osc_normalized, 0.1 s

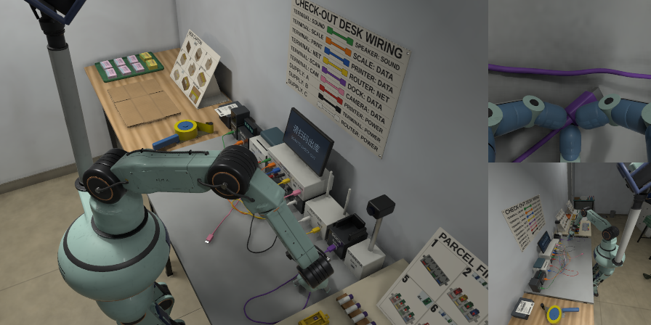R 472 -345 5, 34 37 -86, 93 -26 26, 10, tips 0 -12 132, 12 7 130, -11 7 132. Base. Camera -78 -919 1112, 36 68 -63, 88 -47 0

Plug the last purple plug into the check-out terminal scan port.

[0.000, 0.000, 0.019, 0.000, 0.000, 0.000, 1.00, 0.000, 0.000, 0.000, 0.000, 0.000, 0.000, 0.000, 0.000, 0.000, 0.000, 0.000, 0.000]
